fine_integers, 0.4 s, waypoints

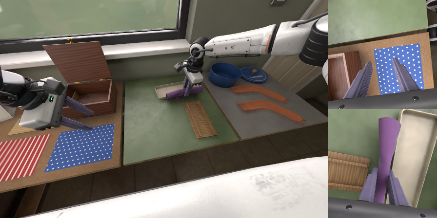R 583 -220 62, 14 1 -99, 99 9 14, 23. L 410 229 151, 21 -17 -96, -98 -3 -21, 50. Base. Head -10 52. Camera 144 -13 501, 61 -11 -79, -17 -98 0
58291,-21979,6184,20530,22487,1538,2327,41045,22888,15116,-21957,21705,-4255,4997,0,0,0,-1757,9077

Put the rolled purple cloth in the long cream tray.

59221,-21944,5669,20476,22433,1757,2092,41047,22892,15113,-21961,21711,-4250,4997,-2,0,0,-1773,9072
